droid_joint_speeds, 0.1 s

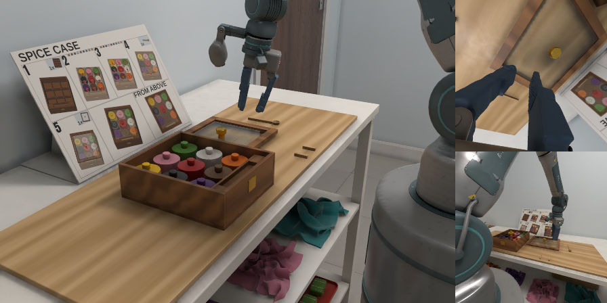R joints 7 27 108 12 38 40, 578 -40 895, 15 10 -98, 82 55 18, 28. Torso joints 107. Base. Camera -175 806 1270, 63 -66 -41, -72 -69 0

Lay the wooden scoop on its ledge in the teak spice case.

[0.05, -0.05, 0.07, -0.16, -0.13, 0.80, 0.68, 0.000, 0.000, 0.000, 0.00]
